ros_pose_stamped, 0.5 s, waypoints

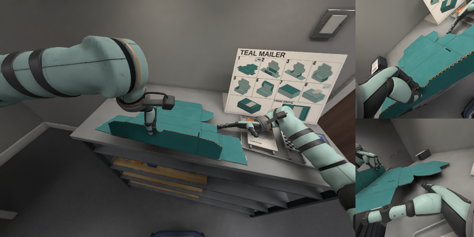R 482 -228 874, -72 62 -32, 69 70 -19, 81, tips 68 -22 81, 22 120 83, 3 129 86. L 428 75 997, -30 1 -95, -95 4 30, 0, tips 12 -32 104, 17 -41 105, 4 -45 105. Base. Head 0 31. Camera 212 -1 1267, 70 0 -72, 0 -100 0
right_pose: {position: {x: 0.4823, y: -0.2278, z: 0.8737}, orientation: {x: -0.356, y: -0.729, z: -0.148, w: 0.565}}
right_gripper: {position: 0.0806}
right_thumb: {thumb_x: 0.0676, thumb_y: -0.0219, thumb_z: 0.0806}
right_index: {index_x: 0.0223, index_y: 0.1195, index_z: 0.0829}
right_middle: {middle_x: 0.0032, middle_y: 0.1285, middle_z: 0.0859}
left_pose: {position: {x: 0.4276, y: 0.0751, z: 0.9966}, orientation: {x: 0.684, y: -0.714, z: -0.109, w: 0.103}}
left_gripper: {position: 0.0000}
left_thumb: {thumb_x: 0.0123, thumb_y: -0.0318, thumb_z: 0.1042}
left_index: {index_x: 0.0173, index_y: -0.0410, index_z: 0.1051}
left_middle: {middle_x: 0.0040, middle_y: -0.0446, middle_z: 0.1049}
base: {forward: 0.0000, left: 0.0000, turn_left: 0.000}
head: {pan: -0.001, tilt: 0.549}

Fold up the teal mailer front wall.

right_pose: {position: {x: 0.4763, y: -0.2112, z: 0.8723}, orientation: {x: -0.364, y: -0.727, z: -0.156, w: 0.561}}
right_thumb: {thumb_x: 0.0674, thumb_y: -0.0226, thumb_z: 0.0803}
right_index: {index_x: 0.0224, index_y: 0.1207, index_z: 0.0811}
right_middle: {middle_x: 0.0033, middle_y: 0.1287, middle_z: 0.0857}
left_pose: {position: {x: 0.4276, y: 0.0751, z: 0.9966}, orientation: {x: 0.684, y: -0.714, z: -0.109, w: 0.104}}
left_thumb: {thumb_x: 0.0163, thumb_y: -0.0507, thumb_z: 0.0964}
left_index: {index_x: 0.0162, index_y: -0.0271, index_z: 0.0985}
left_middle: {middle_x: 0.0040, middle_y: -0.0393, middle_z: 0.1024}
base: {forward: -0.0002, left: 0.0000, turn_left: 0.000}
head: {pan: -0.003, tilt: 0.549}
